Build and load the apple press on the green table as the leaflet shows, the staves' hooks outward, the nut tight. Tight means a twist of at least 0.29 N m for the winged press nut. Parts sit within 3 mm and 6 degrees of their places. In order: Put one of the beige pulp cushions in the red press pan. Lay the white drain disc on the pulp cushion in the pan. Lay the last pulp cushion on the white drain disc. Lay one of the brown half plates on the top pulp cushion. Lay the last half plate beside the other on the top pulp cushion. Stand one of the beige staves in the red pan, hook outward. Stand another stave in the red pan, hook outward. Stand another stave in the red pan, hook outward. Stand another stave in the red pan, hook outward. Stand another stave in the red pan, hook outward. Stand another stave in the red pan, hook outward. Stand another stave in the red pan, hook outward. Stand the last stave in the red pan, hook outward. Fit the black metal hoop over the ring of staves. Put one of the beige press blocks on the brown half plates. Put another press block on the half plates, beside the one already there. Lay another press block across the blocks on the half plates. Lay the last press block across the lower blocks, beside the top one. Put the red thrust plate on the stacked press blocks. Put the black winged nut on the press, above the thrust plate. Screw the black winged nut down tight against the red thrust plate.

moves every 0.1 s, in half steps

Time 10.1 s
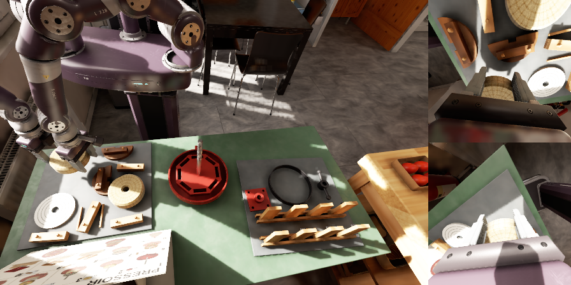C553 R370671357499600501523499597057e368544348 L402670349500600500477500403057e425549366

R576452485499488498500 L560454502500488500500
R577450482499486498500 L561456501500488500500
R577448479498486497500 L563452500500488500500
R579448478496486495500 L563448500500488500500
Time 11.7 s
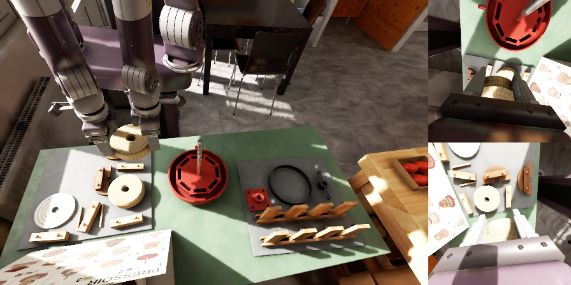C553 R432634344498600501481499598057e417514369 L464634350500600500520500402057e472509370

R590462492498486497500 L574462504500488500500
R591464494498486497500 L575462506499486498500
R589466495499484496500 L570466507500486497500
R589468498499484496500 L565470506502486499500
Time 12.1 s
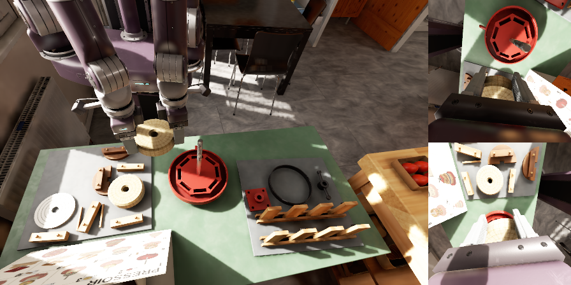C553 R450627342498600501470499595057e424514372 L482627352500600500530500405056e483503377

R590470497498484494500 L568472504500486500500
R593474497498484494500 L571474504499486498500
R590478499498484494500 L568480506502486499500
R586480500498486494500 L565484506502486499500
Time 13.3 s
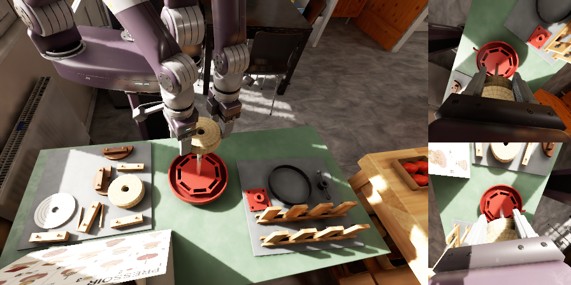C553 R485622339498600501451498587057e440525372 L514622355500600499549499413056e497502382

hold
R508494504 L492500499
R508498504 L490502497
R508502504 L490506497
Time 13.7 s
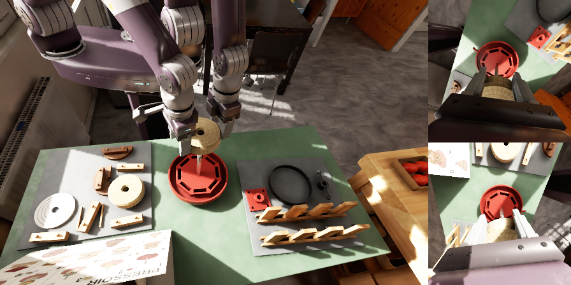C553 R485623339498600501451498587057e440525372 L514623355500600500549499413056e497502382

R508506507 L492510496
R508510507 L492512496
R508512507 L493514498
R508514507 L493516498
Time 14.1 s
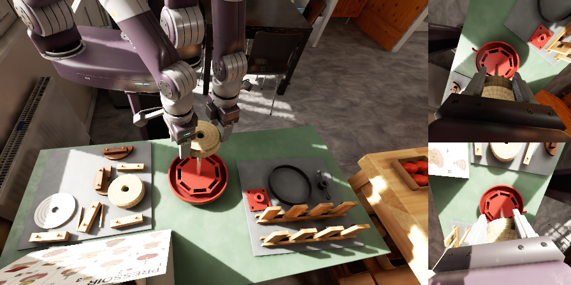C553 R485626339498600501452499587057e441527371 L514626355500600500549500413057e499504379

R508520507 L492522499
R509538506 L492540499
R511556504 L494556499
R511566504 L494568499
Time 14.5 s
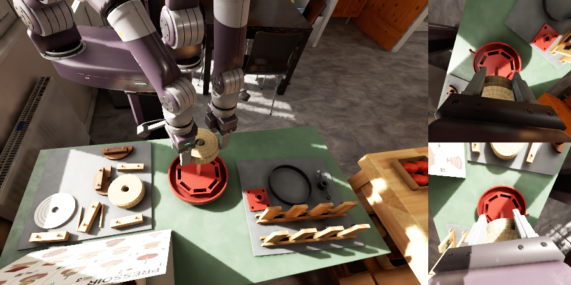C553 R485637339498600501451498587057e444532369 L514637355500600500549500413057e503511372

R508570504 L496574501
R506572505e510528497 L493576500e521570459
R503576508e521552491 L490576500e522572453
R503576508e509532498 L493576500e527574449
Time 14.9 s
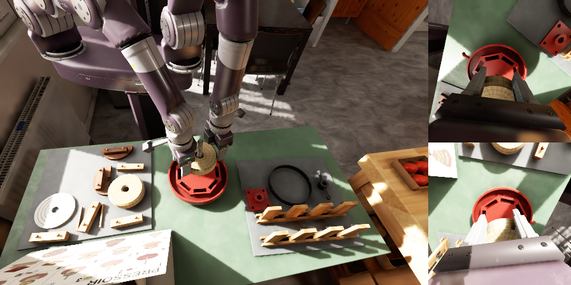C553 R485655339499600501451499587057e448544366 L514655355500600500549500413057e510526361

R504574505 L494574499e525574456
R506568505 L497568500
R506560505 L497560500
R508546507 L496548498
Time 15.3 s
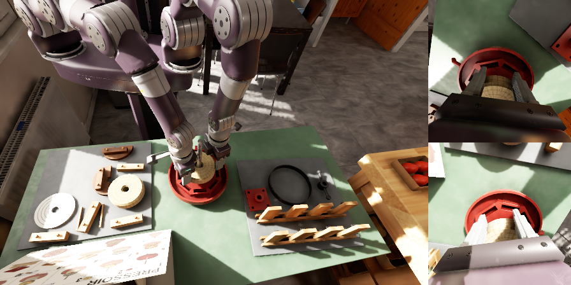C553 R485670339499600501451499587057e451556364 L514670355500600500549501413057e515541353

R508536507 L496538498
R508522507 L495526496
R505512506 L494516495
R502502503 L496506495
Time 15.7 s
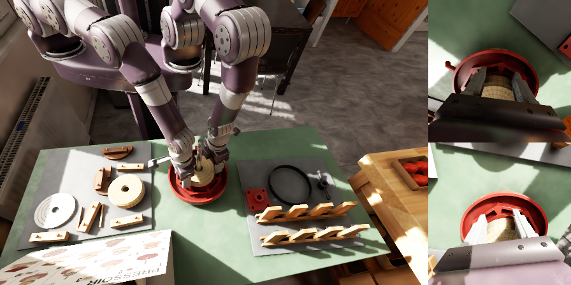C553 R485676339499600500452499588057e452562364 L514675355500600500549500413057e516548351

R500498503 L502502499
R494498499 L506500501
R492496496 L508498504
R492492496 L508494507
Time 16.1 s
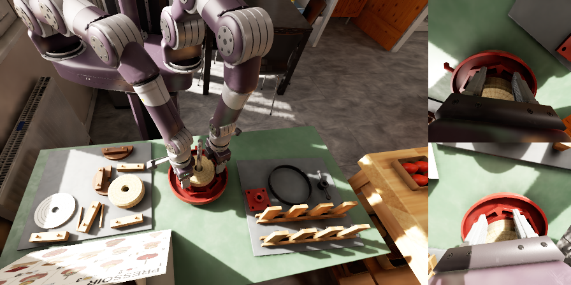C553 R484676338500600500451500587056e451562363 L516675355500600500549500413056e517548352

R492492499 L506492508
hold
hold
R498498501
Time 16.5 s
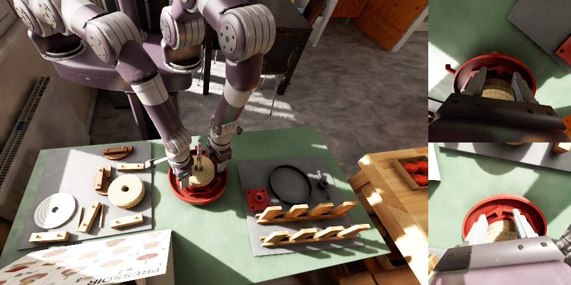C553 R484675338500600500451500587056e451561363 L516675356500600500549500413056e518548353

hold
hold
hold
R495498504 L495498504
R494498502
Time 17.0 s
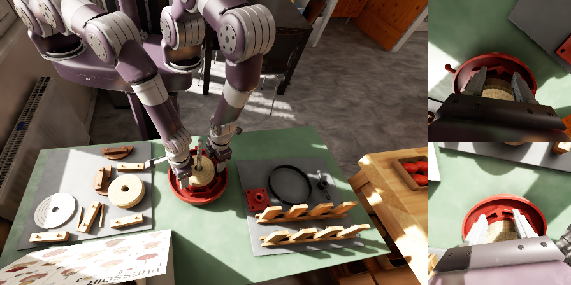C553 R483675338500600500451500587056e451561363 L516675356500600500549500413056e518548353

hold
R497498502
hold
hold
R500472503e492484506 L498474504e503500500
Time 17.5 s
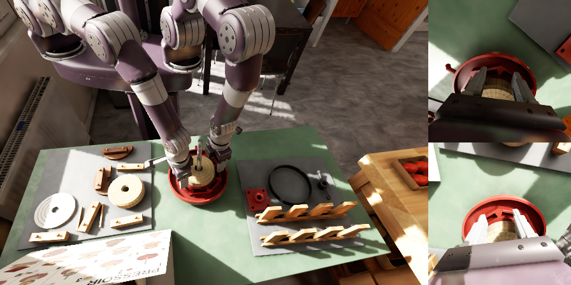C553 R483674338500600500451500587056e451561363 L516674356500600500549500413056e518548353

R500444503 L498448504e491450517
R500424500 L495424504
R496412498 L491408502
R489408496500502500500e492462503 L485402494500502500500e466406528
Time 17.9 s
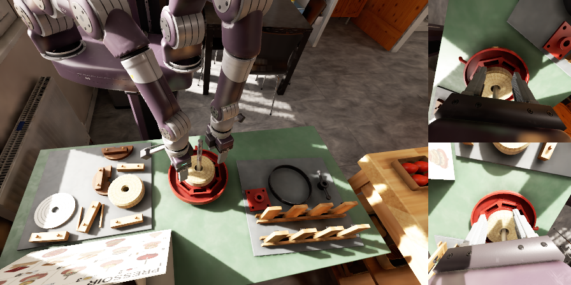C553 R483660338500600500451500587056e448548365 L515659356500600500549500413056e514532358

R481410495501504502500e485474506 L479404486500504500500e459410526
R464418489500506500500e477476510 L470422480500506500500e457428513
R448434484499508498500e473480508 L457446477501508502500e460450490
R431460482499512498500 L439468469503512500500
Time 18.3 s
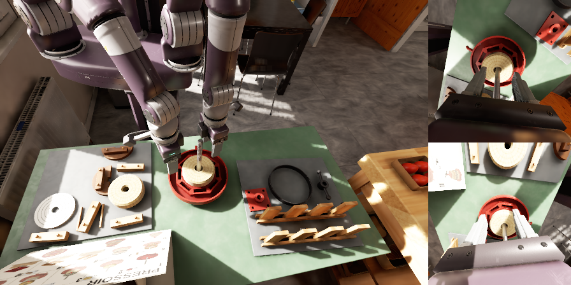C553 R475642335500600500456500590056e438538368 L507642351500600500544500410056e504516361

R414484480500514500500 L424484462500514500500
R405504477501512502500 L415500461500512500500
R403516475501512502500 L412512464500512500500
R402524477501512502500 L409518463500512500500
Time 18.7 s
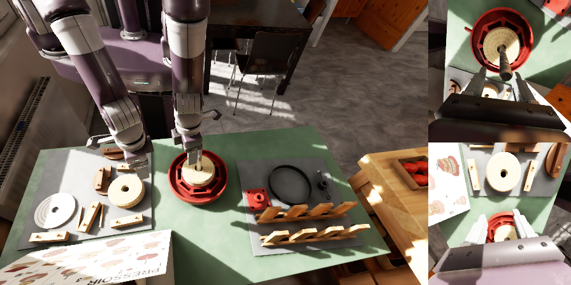C553 R454644329500600500465500594056e427533364 L489643343500600500535500406056e490516354

R405526477498512501522 L411520465500512500522
R405526481498512501500 L408522465500512500500
R408524485498510501500 L407522467498510501500
R416520486498508501500 L415518471497510500500
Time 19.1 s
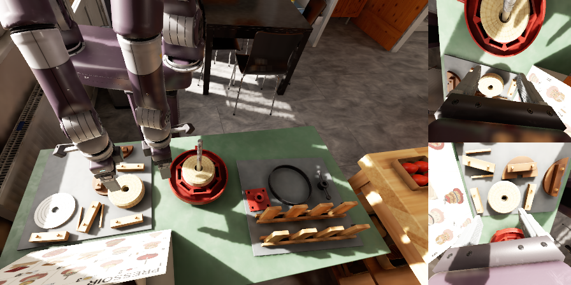C553 R434649325501600500472500596078e417533359 L470649336500600500528500404078e473522348

R426518488500508503500 L429514476498508501500
R430516488500508503500 L433518481498508501500
R424520485500508500500 L422524476498508501500
R415524481500510500500 L411528469498510501500
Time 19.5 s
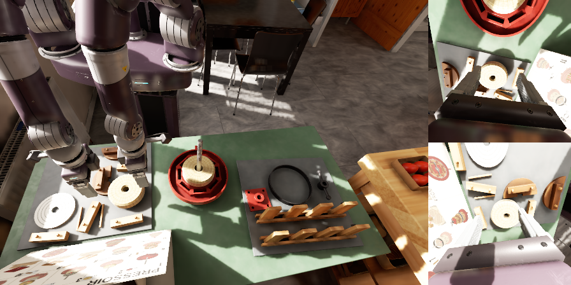C553 R421653322501600500477500597078e408535355 L456653331501600500522500403078e461527347

R410530481498510501500 L407532467498510501500
R411532482498510501500 L409530469500510503500
R409532486500510503500 L405528471500510503500
R410530488500510503500 L407528473498510501500
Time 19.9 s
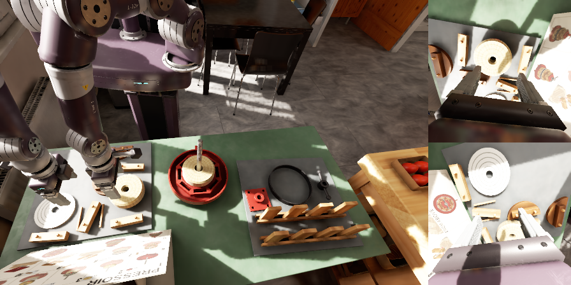C553 R398661318501600501486499599078e396541349 L433660323501600500514500401078e448537346

R413530488498510501500 L408526472498510501500
R415528487498508501500 L409524473500508503500
R414524483498508501500 L411528472500508503500
R414522483500510503500 L414532473500510503500
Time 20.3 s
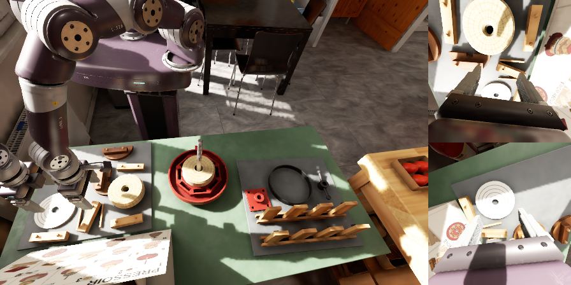C553 R379667314501600501493499600078e383547346 L413667317501600501507501400078e437549346

R417526483500510503500 L417532477498508501500
R424528485498508501500 L423528481497506502500
R439524489 L435524484498506504500
R458520491498504504500 L454522489500506503500
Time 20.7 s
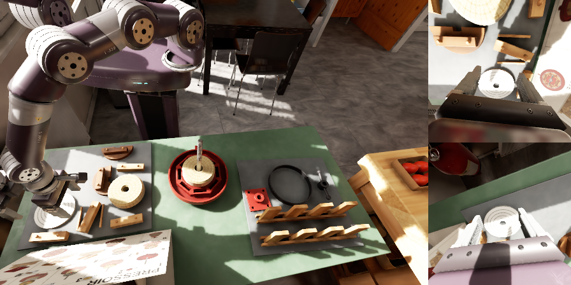C553 R364673311501600501497500600078e373554344 L398673313501600500502500400078e430563348

R480518497 L479520496
R497514502 L496514501
R502506503 L500506500
hold
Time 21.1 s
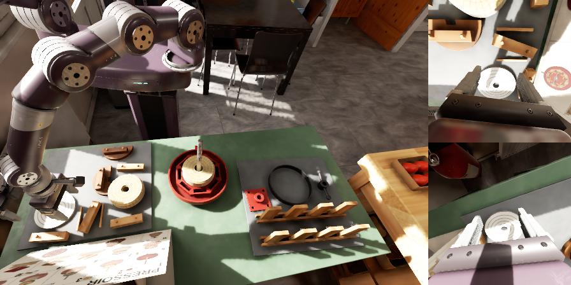C553 R362676311500600500498500600078e371557344 L396676312500600500501500400078e429568348

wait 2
L502498503
R503498500
R506498501
hold
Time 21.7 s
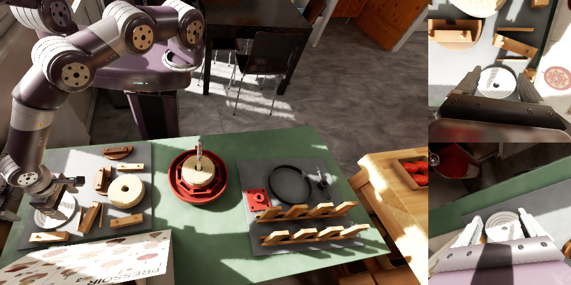C553 R363676311500600500498500600078e371557343 L396676312500600500501500400078e429568348

hold
R505514504 L501516502
R509532506 L503534500
R509542506499504498500 L504542499498502501500
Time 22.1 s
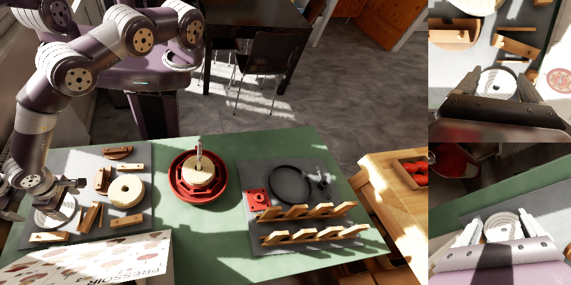C553 R363680311500600500499500600078e372561343 L396680312500600500501500400078e429573348

R509542506 L505542496498504501500
R506532505500502500500 L503532498
R502518503500502500489 L502518499500500500489
R502510503 L500508503
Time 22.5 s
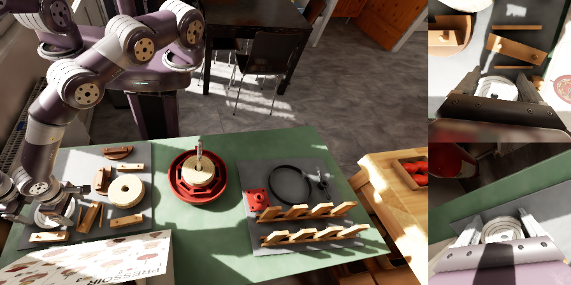C553 R364687312501600500501500600070e372567342 L396687311500600500499500400073e430581348

R506504501498500501486 L497504502498500501483
L498502501
R511502504 L493500498
R512502506 L490500497
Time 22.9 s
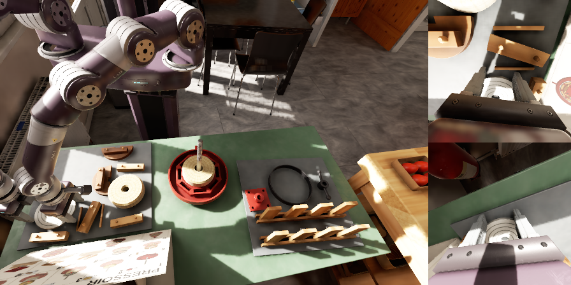C553 R364688311499600499501501600059e372568342 L396688312501600500499500400058e430582348

R513504508
hold
R513502508 L490498497
R513492508 L490488497
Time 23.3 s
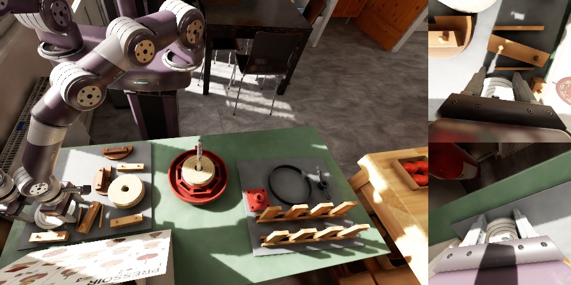C553 R364688311499600499501501600058e372568342 L396688312501600501499501400058e430583348

R513478508 L490476500
R512466506 L489460498
R510462507 L489456498
R510468507 L489460498498500504500
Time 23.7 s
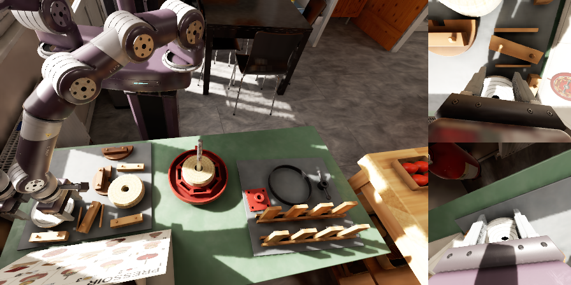C553 R364682311499600499501501600058e373562343 L397683312502600500499500400058e429576348

R510478507 L490470497
R510488507 L490482497
hold
hold
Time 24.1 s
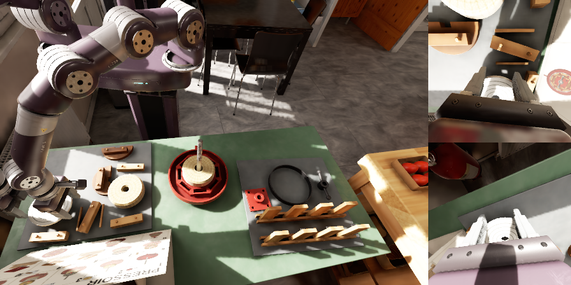C553 R364679312499600499502501600058e373559343 L397680312502600501499501400058e429573348

R522492509 L501486502
R536484511502496496500 L515478506498496504500
R547474512500494497500 L526470508498494504500
R556468515500494497500 L536466511498494504500
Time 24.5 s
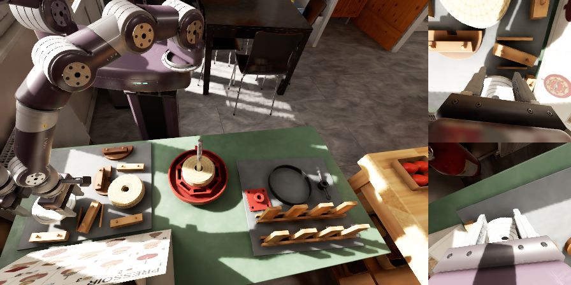C553 R369676312499600499500501600058e376556343 L401677313502600500501500400058e430566347

R568462516502492496500 L546458515499494506500
R576456518502490496500 L555452519499492506500
R578456516500490497500 L560448520498490504500
R577458519500490497500 L560448520500492503500
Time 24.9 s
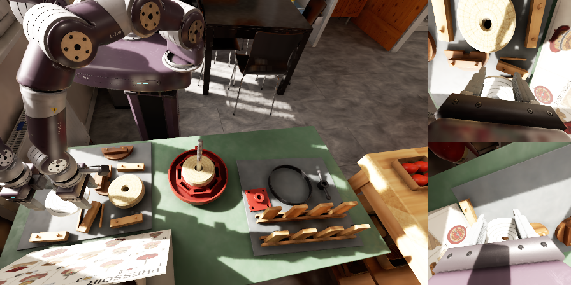C553 R383667315499600499494501600058e385547346 L415668318501600500507500400058e437551347

R577458522502490496500 L561450521500492503500
R578458524502490496500 L561452521500490503500
R578456524502490496500 L560452522498490501500
R579454521502490496500 L559450521498492501500
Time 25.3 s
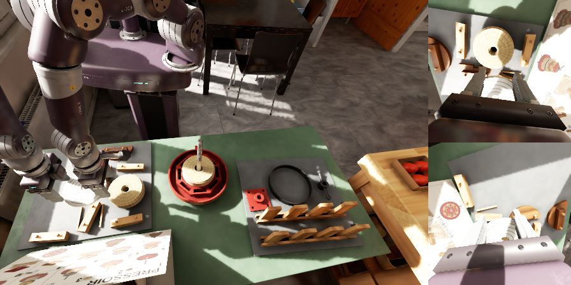C553 R396659318499600499488501599058e395538350 L428660323501600500512500401058e445538348

R580454519502490496500 L559450521500492503500
R582458518500490497500 L560454522500490503500
R584458521500490497500 L560454522500490503500
R588454523501490494500 L561452524500492503500
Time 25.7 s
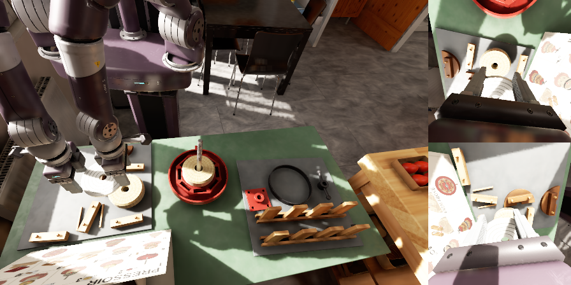C553 R414649322498600500480500598058e405531356 L445649329501600500520500402058e455526351

R589456525501490494500 L561454521498492501500
R589458525501490494500 L560454520498492501500
R587454525500490493500 L559454518498492504500
R585452523500490493500 L558454516498490504500
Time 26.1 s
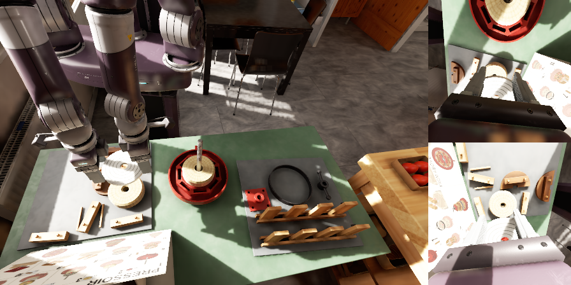C553 R430639326497600500474500597058e413525362 L461640335502600500526500403058e467516356

R584454524501490494500 L558456516498490504500
R585458526500490493500 L560460520498490504500
R587464525501490492500 L560460520498490504500
R586468520502490493500 L559458521497490502500
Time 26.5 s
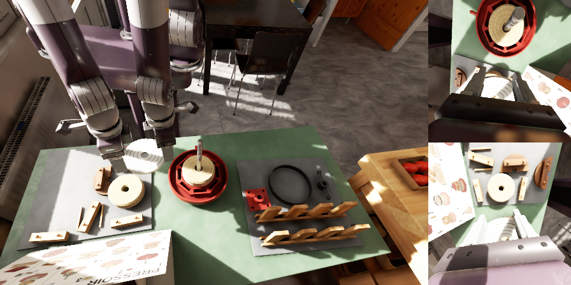C553 R446631330497600499468500595058e420522368 L477631341501600501533500405058e478508363

R586468520501488492500 L560462522498490501500
R587468522501490492500 L562466526498490501500
R588470526501490492500 L563468527500490503500
R587474529501490492500 L563468527500490503500
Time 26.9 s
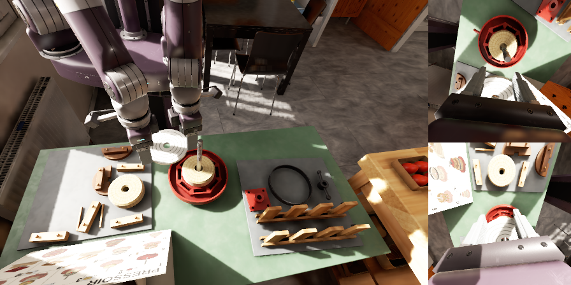C553 R463625333497600500460499592058e427522371 L493624347501600501539500408058e488502372

R583476530500492493500 L563474523498492501500
R575480529501492494500 L555482519498492501500
R568486526502492493500 L546488515498492501500
R563490523501492492500 L540492513498492501500
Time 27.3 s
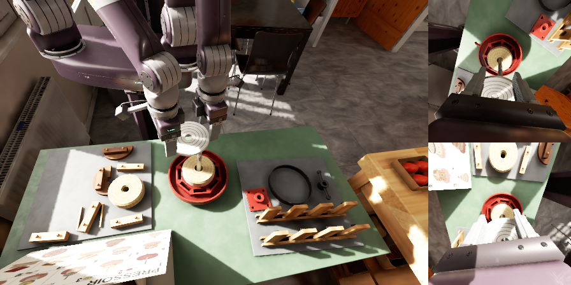C553 R478621338497600499456499590058e435525373 L507620352501600501544500410058e494500379

R553498520 L529498508
R541504517502494493500 L519506505497494502500
R528506514 L507512502
R517506509 L499512498
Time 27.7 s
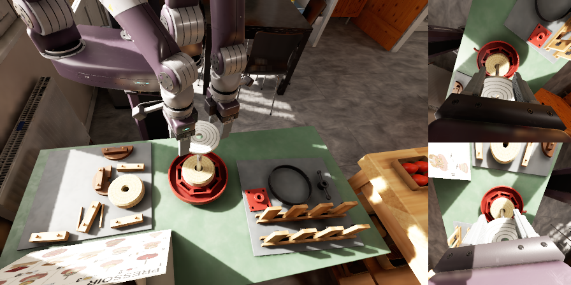C553 R485623339497600499453500588058e439528374 L513622355501600501547500412058e498501379

R512502509
hold
L490498497
hold
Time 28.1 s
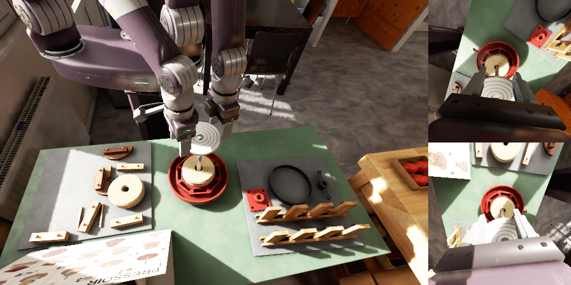C553 R485624339498600499453500588058e439529373 L514623355501600501547500412058e499501378

hold
R510496510 L492500496
R512500509 L493504498
R512504509 L492508496
R510508510 L490510497
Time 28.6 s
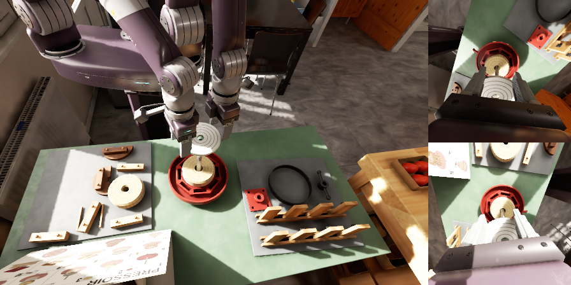C553 R486625339497600499453500588058e440529373 L514624355501600501547500412058e500502377

R510510510 L490512497
R510512510 L491514494
R510516510 L491520494
R511522512 L492528496
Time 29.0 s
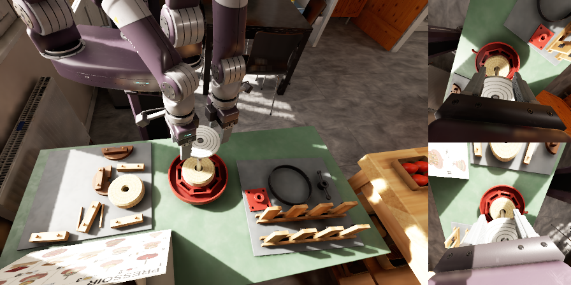C553 R486629339497600499453500588058e441531373 L514628355501600501547500412058e502504374

R511540512 L492542496
R511558512 L490556497
R513568510 L492566496
R513574510 L491572494e532564443
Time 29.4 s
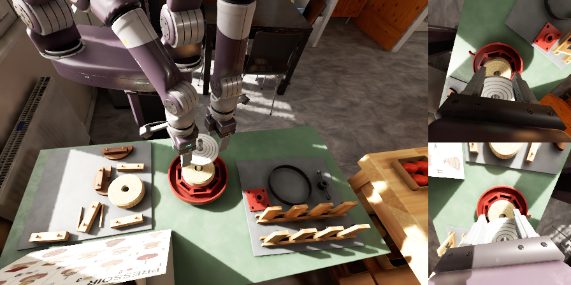C553 R486641340497600499453499588058e444539371 L514641355500600500547500412058e508514364

R513576510 L492574493e526570442
R512574509 L493574490e523574447
R511566512e509530498 L491570492e522574456
R511556512 L490564493
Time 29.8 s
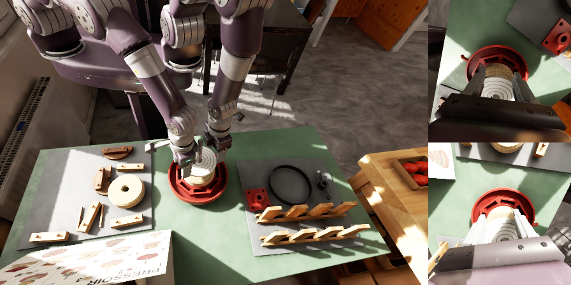C553 R485657339497600499454499589058e447551368 L514656355501600501547501412058e514530353

R513546510 L491550494
R513532510 L494536495
R514520509 L495524496
R513512508 L495514496
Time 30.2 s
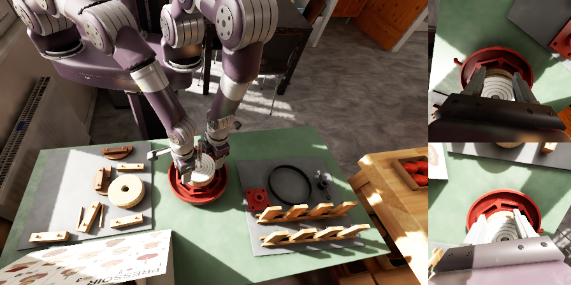C553 R485667339497600499453499588058e449558367 L514667355501600501547500412058e516540349

R509504506 L498506497
R505500504 L502500499
R498498501 L504498502
R494496499502500496500 L507498502
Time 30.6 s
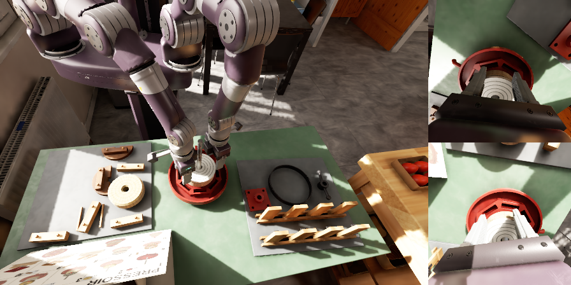C553 R486668339499600499453500588056e449558366 L515668355500600500547500412056e518541349

R490494497 L506496505
R490494500 L502494506500500500500
L501494504
hold
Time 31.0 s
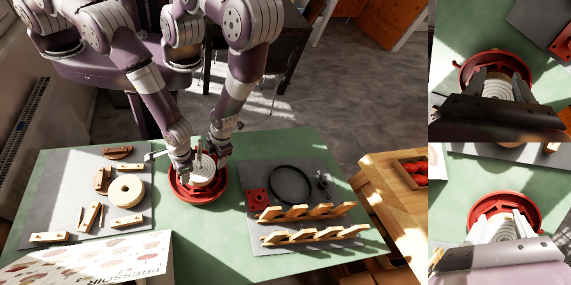C553 R484667339500600500453500588056e448557366 L516667356500600500547500412056e519540350

R498498501
hold
hold
hold
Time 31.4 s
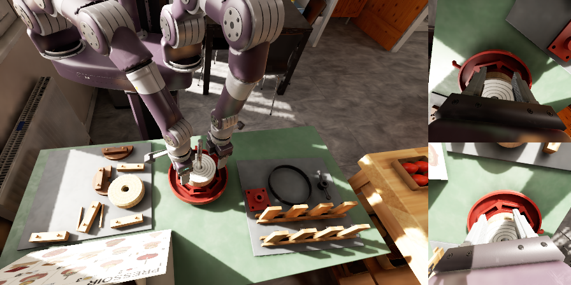C553 R484667339500600500453500588056e448557366 L516667356500600500547500412056e519540351

R495498504
R492498503
hold
hold
hold
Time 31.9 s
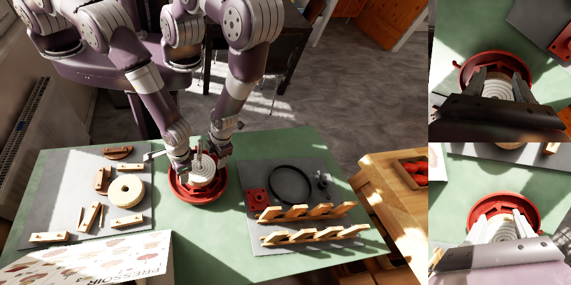C553 R484667339500600500453500588056e447557366 L516667356500600500547500412056e519540351

R500476503e490494510 L498474501e500500503
R500450503 L497448500e487448520
R493428500e492476506 L495426496e474426532
R483418498500502500500 L490414493500502500500
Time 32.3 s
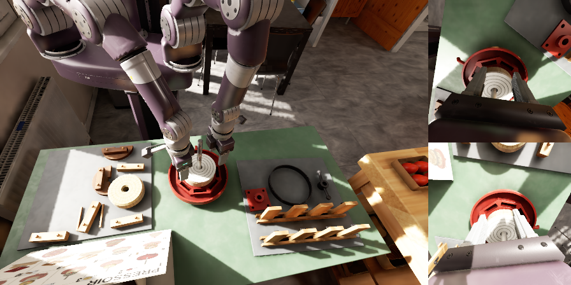C553 R484658338500600500453500588056e444551368 L516657355500600500547500412056e516530354

R472416493500506500500 L475416487500506500500
R460426490501508502500 L461428479500508500500
R443446488501512502500 L447450477501512502500
R424468490500516500500 L435470477501516502500
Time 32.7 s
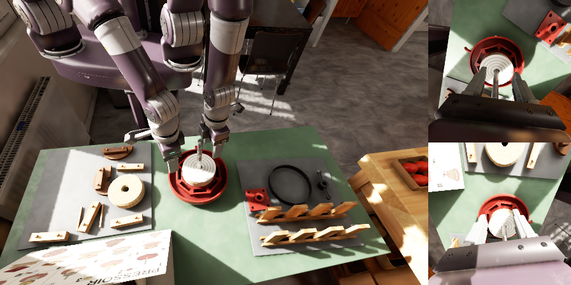C553 R475642336501600500458500591056e436537369 L508642351500600499542499409056e504516359

R412492494500518500500 L423490475500518500500
R405510497501520502522 L418506475500522500522
R402524499500522503500 L415518474502522499500
R406530501500522503500e469490479 L413526471500522500500
